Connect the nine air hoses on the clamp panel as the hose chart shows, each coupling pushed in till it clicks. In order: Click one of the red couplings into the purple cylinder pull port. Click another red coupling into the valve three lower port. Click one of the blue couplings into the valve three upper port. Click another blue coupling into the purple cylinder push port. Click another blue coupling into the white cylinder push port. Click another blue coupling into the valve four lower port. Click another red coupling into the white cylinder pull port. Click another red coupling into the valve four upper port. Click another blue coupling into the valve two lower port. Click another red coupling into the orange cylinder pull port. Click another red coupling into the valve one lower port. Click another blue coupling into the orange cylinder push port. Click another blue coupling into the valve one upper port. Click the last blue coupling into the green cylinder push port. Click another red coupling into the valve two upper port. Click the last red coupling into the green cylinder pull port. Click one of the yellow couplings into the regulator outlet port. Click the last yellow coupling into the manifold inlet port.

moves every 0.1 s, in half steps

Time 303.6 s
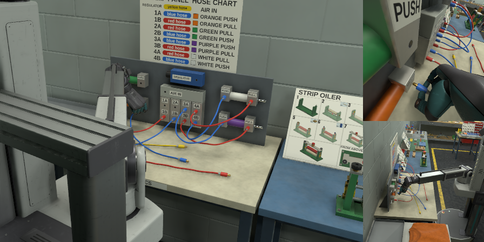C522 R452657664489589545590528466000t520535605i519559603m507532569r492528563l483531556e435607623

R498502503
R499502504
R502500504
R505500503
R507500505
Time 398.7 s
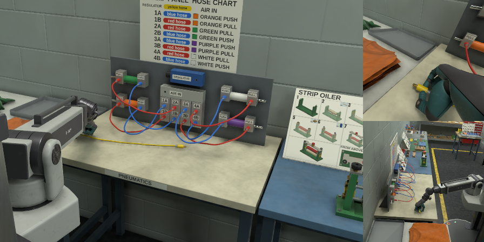C522 R391676629459591503519505598000t518536604i519559603m507532573r492528567l483531558e408627574

R469408510t502520485i504481486m500500496r500500496l500500498
R459394513499502502500t502518488i504482488
R453388513t503521485i505480485
R451386517500502503500t503523482i506478482r500501498l501500501
R451386517500504503500t503526480i506476479
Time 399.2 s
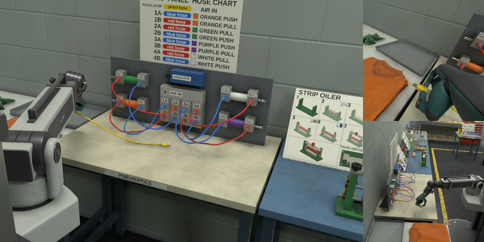C522 R380649632459591503520506598000t518536604i519559603m507532570r492528564l483531555e399606577

R453384518499506502500t503526479i506476478
R454386516499506502500
R456386517499508502500r499500499
R457384519500510503500
R462382519502514501500
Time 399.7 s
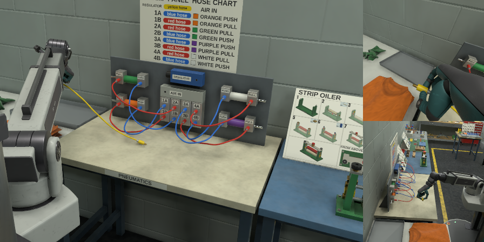C522 R367616636458591506528506596000t517537604i519559603m507532570r492529564l483531556e388581581

R467382518500516500500
R476382517500522500500
R486382517499530502500
R510394514498538499500
R533410512498546499500
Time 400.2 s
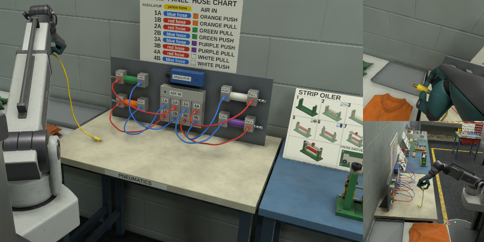C522 R364586640462591516552507585000t517537604i519559603m507532570r492528564l483531556e377555585

R557434506498552499500
R574458503497554498500
R589480500498554496500
R600496498498554496500
R608508493497552498500
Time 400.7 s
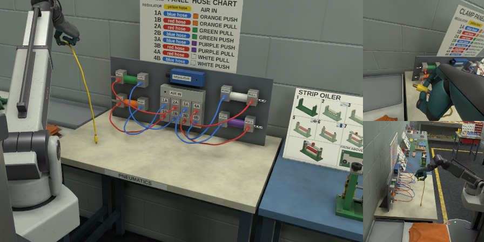C522 R385578641474592530586507551000t517537604i519559603m507532570r492528564l483531556e379545587

R613516493497550498500
R619524492497548498500
R620530490495544497500
R623532490497542498500
R624536488496540499500
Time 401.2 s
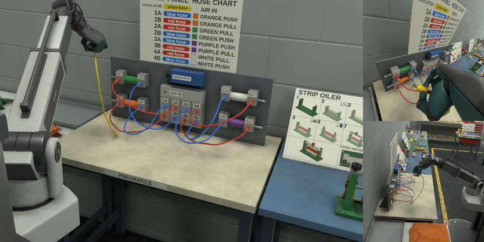C522 R412583639487593535598507517000t517537604i519559603m507532570r492528564l483531556e393549591

R626538489496538499500
R627538487497534498500
R628538486498532499500
R626540485498528499500
R628538486498524499500
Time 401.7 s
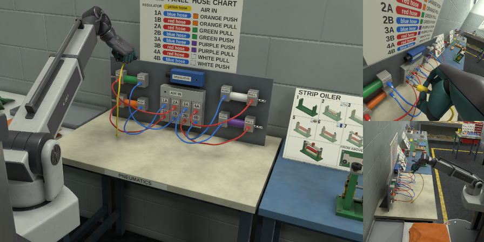C522 R444592636498593536599508487000t517537604i519559603m507532570r492528564l483531556e415556595

R625538486498522499500t506526479i506476479l500500501
R627536487500520500500
R628538486500516500500
R627536487500512500500
R626536489500512500500
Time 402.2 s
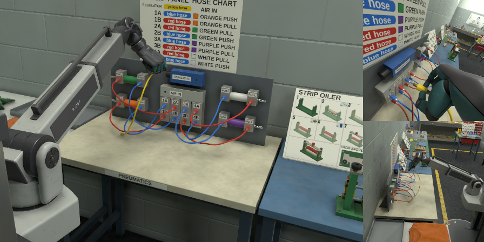C522 R476601633503593536595508471000t519536604i519559603m507532570r492528564l483531556e440563597

R626538492500510500500
R624536495501506498500
R622536501501504498500
R615534508502504501500
R593530517
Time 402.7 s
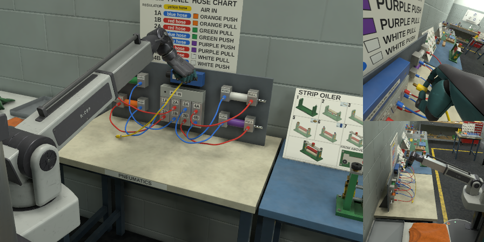C522 R510611633504593537593510465000t519536604i519559603m507532569r492528564l483531556e467570599

R566522525501500498500
R536514521
hold
Rt503526479i506477480
Rt502522483i505480484l501500500
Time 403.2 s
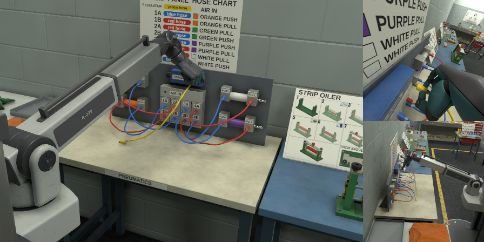C522 R516613636505593537593509465000t519536604i519559603m507532569r492528564l483531556e475572603

Rt502518487i504483488m500499498r500500497l501500499
Rt502514491i503487492
Rt501512492i502488493m500500499r500500498
Rm500501501l500500501
hold
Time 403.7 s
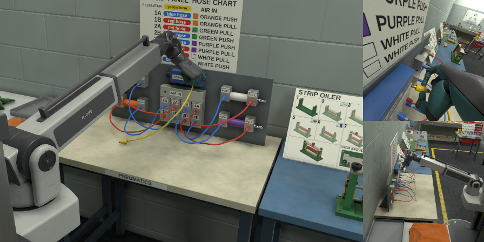C522 R516613636505593537593509465000t518536604i525558603m507532569r492528562l483531555e475573603

Rt502513491i497487491r500501500l501500502
hold
hold
hold
Rt503513491i501488492
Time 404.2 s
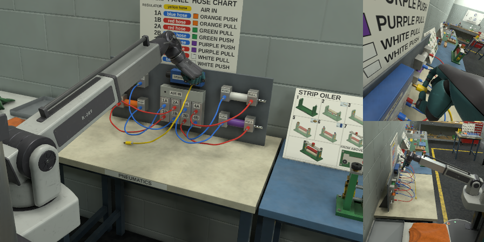C522 R516613637505593537593509465000t518536604i520559603m507532569r492529563l483531556e475573603

hold
hold
hold
hold
hold
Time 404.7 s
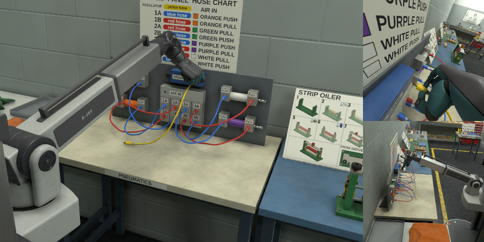C522 R516613637505593537593509465000t520536604i519559603m507532569r492529563l483531556e475573603

hold
hold
hold
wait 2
R500500503499498502500
R501500506496494502500
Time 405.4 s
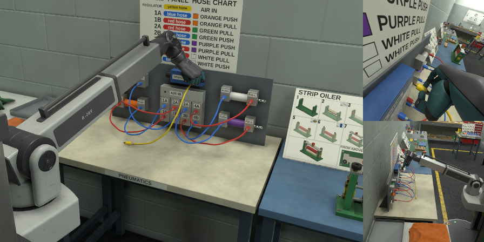C522 R516613637504593536594509466000t520536604i519559603m507532569r492529563l483531556e475572603

R501502508493494503500
R501502508493494503500
hold
hold
hold
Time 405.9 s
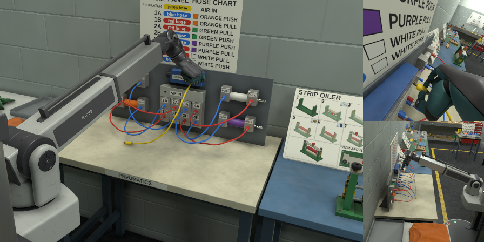C522 R516613638502594533595509469000t520536604i519559603m507532569r492529563l483531556e476572605

hold
hold
hold
R502498501t500513492i503488493
hold
R502498504
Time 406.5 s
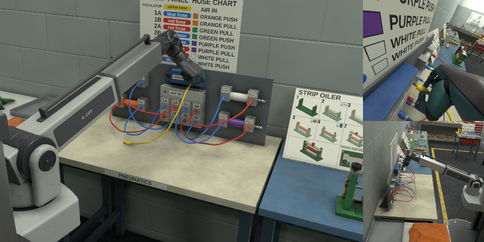C522 R516613638502594533595509469000t519536604i519559603m507532569r492529563l483531556e476572605

hold
R504500505
R505500506
R505498506
R505498506
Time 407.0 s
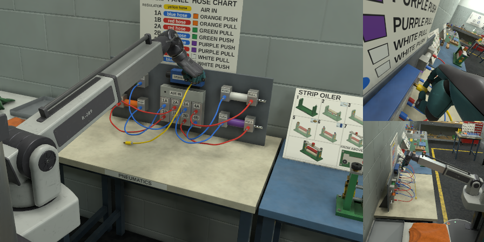C522 R516613640502594533595509469000t519536604i519559603m507532569r492529563l483531556e476571607

R504498508t501514491i503487492m500500501
R505500511t502517489i504484489
R503500512t502519486i504482486
R505500513t503522484i505480484
Rt503524481i505478482
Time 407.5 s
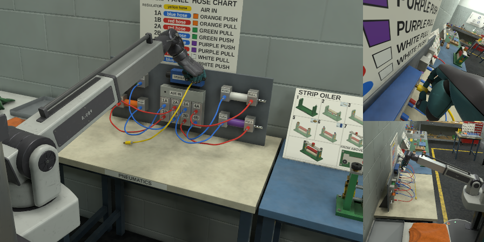C522 R517612641502594533595509469000t517536604i519558603m507532570r492529563l483531556e477571608

R501502508t504526479i506477480
hold
R501502508
hold
hold
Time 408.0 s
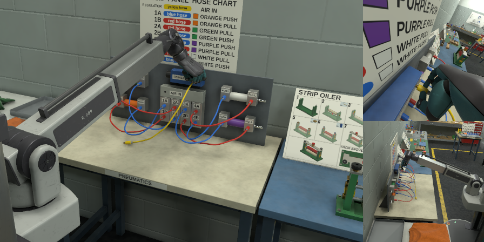C522 R517612641502594533595509469000t517537604i519558603m507532570r492529563l483531556e477571608

hold
hold
R501502513
R502502518
R502504521
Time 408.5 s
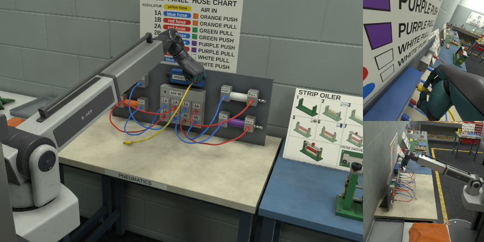C522 R517612641502594533595509469000t516537604i519558603m507532570r492529563l483531556e477571609

R502504521
R502504521
R500504520
hold
hold
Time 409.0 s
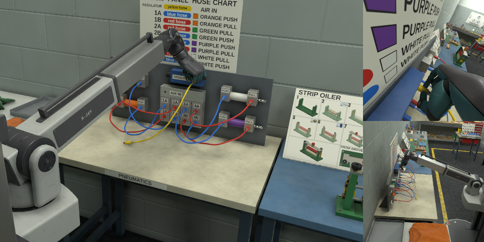C522 R518612643502594534594509468000t516537604i519559603m507532570r492529563l483531556e478571611

R500504510
R499504504
R498504499
R496504495
hold
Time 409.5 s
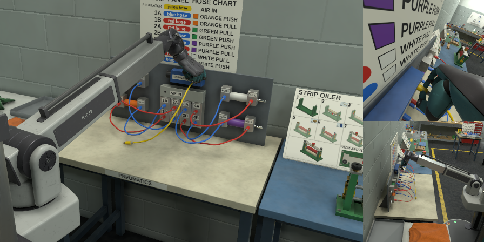C522 R517612642502594534595509469000t518537604i519558603m507532570r492529563l483531556e477571609

hold
R498502499
hold
hold
Rt502522485i504481486l500500501
R500502500t500508495i501493496r499500500
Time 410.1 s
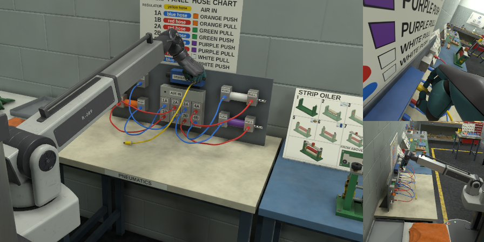C522 R517612642502594533595509469000t518537605i519558603m507532570r492529563l483531556e477571609

Rt500499500i500501500r500500499l501500500
Rr501500500l501500500
Rt501499500r500500499
R500500497t500499499i499500500
R495486487497494500500t500497500i499502501
R487474476496486502500t499493500i499505501m500500504r500500503l500499504
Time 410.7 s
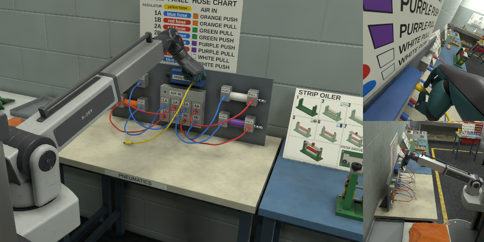C522 R516611640501595532596509472000t518533605i518562604m507532570r493529564l483531556e477570608

R467474467492472501500t500495500i499505501m500501507r499501506l499500509
R449484461487460501500i500503501m500500509r499500505l500500507
R435498463486452500500m499503510r499502509l500502509
R430510467484448498500m499502506
R427522468484448498500m500503505r500502506l500501505
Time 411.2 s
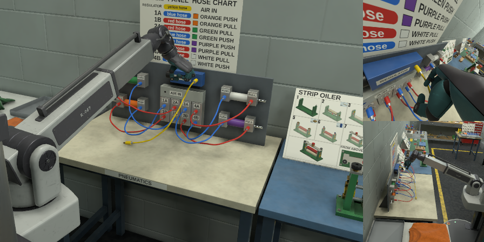C522 R501609631492598519599506510006t518529604i518566605m506534583r492531576l482532567e468567595

R430528467485448497500r500501503
R436538466486448495500t499501499m500501503l500501502
R438548466486450495500m500501502l500501502
R444560465487450493500m500501502
R451568462487448493500
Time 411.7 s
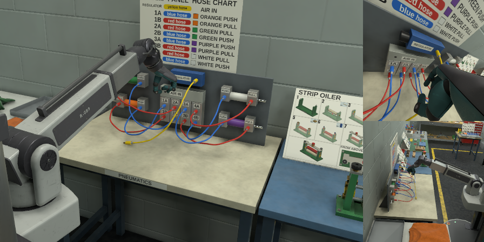C522 R484622621493600503585504552006t517530604i518566605m507536586r492532578l482532570e456577582

R461572462487450491500
R470574463487450491500
R476572468487450488500
R478570472486448485500
R479568475487450481500
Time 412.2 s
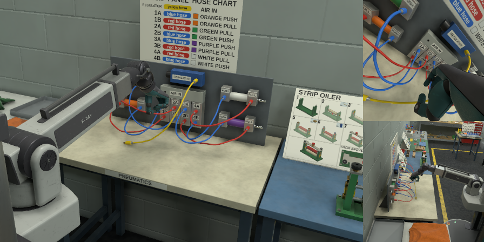C522 R477640612507599490554504584007t517530604i518566605m507537587r492532578l482532570e451593570

R482566477488450479500
R488570482490452480500
R495570487493458483500
R503564495495472487500
R509552501497484493500
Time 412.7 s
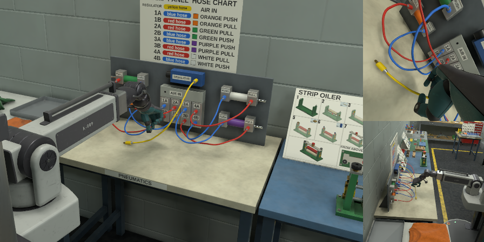C522 R476658609527596489523505597007t517530604i518566605m507537587r492532578l482532570e448608564

R508530503
R504510501500498500500
R503502500
hold
R503504500
R506516499
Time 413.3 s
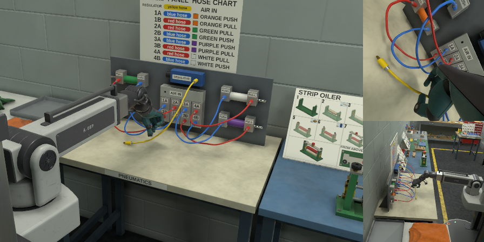C522 R476660609527596489521505598007t517530604i518566605m507537587r492532578l482532570e449611564

R510532497
R507536490498498503500
R500532480495496507500
R490522473493492510500
R482512467488488513500
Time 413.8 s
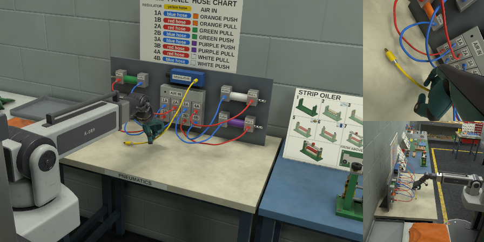C522 R476668605524596487518509598007t517530604i518566605m507537587r492532578l482532570e451616562

R477506467486488517500
R477506467486488517500l500500501
R477508467486490517500
R477508467484490516500
R478506469485490514500
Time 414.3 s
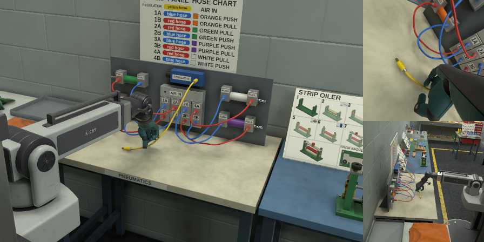C522 R470670597514597478507521598006t517530603i518566605m507537587r492532578l482532571e453615559

R483506476486492512500
R490504486
hold
R500500500
hold
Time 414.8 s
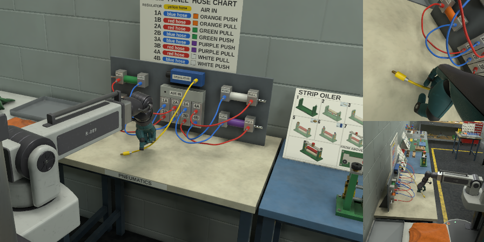C522 R467671592509595472500529596006t517530603i518566605m507537587r492532578l482532571e453615558

R503496500
R507478500504500505500
R514456500510500510500
R524444497515500513500
R528446495517500514500
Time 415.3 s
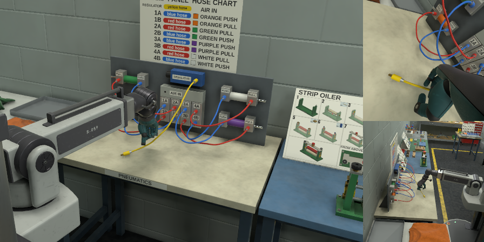C522 R469663592503597477499523597006t517530603i518566605m507537587r492532578l482532571e457609555

R522464496512500511500
hold
R502500501500500503500
hold
hold
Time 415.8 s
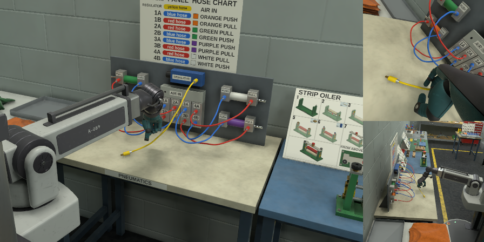C522 R471659592498598483498517598006t517530603i518566605m507537587r492532578l482532571e462607553

hold
B496506500
B489518500
B483529500
B480534500
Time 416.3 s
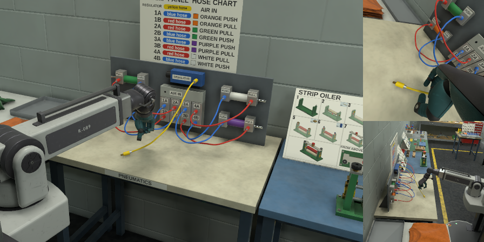C522 R461659592498598483498517598006t517530603i518566605m507537587r492532578l482532571e454607553

B481533500
B484527500
B491516500
hold
hold
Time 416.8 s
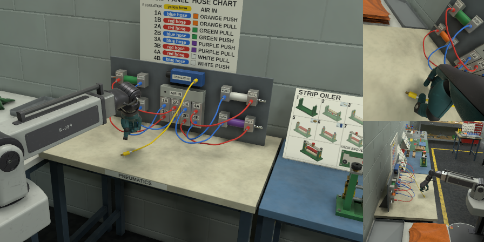C522 R451659592498598483498517598006t517530603i518566605m507537587r492532578l482532571e441607553

hold
hold
hold
hold
R503502500502500501500
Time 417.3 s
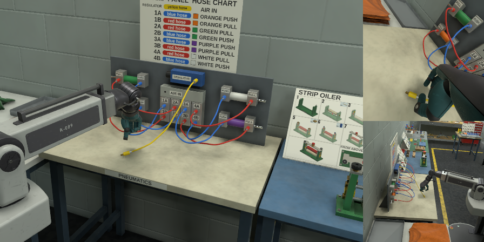C522 R451659592498598483498517598006t517530603i518566605m507537587r492532578l482532571e441607553

R506508499508500506500
R507518500513500512500
R508536499517500514500
R506548499515500513500
R504550498509500509500
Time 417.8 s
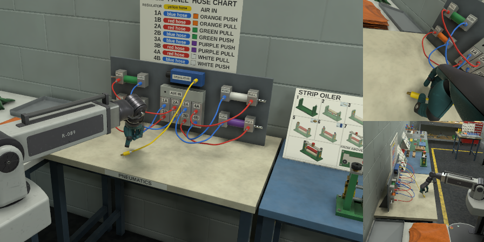C522 R451667592488599494497506600006t517530603i518566605m507537587r492532578l482532571e445615549

R502542501
R502526501502500501500
hold
hold
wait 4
R499500502
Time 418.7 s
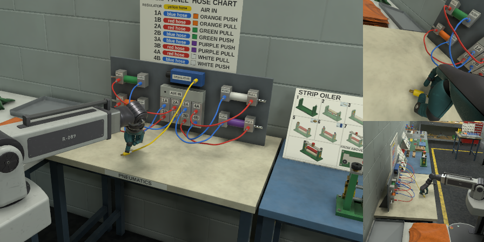C522 R452671592488599495496505600006t517530603i518566605m507537587r492532578l482532571e446620548

hold
hold
hold
R503512500500486500500
R503524500500474500500
